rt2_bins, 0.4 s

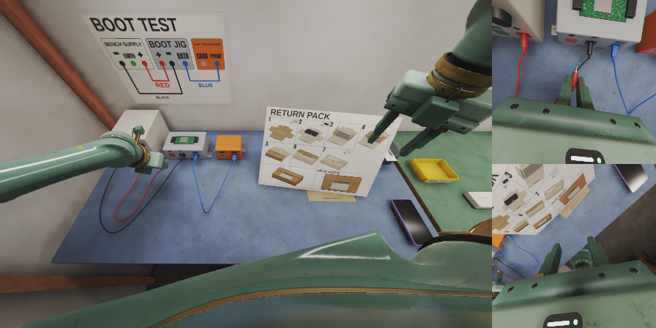R 278 -351 353, 0 0 -100, -74 -67 0, 50. L 533 210 94, 38 -14 -91, -36 -93 0, 11. Base. Head -13 55. Camera 123 -16 602, 56 -13 -82, -22 -97 0

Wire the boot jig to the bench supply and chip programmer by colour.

0 128 128 128 128 128 128 139 156 126 106 128 127 149 254 128 128 128 128 128
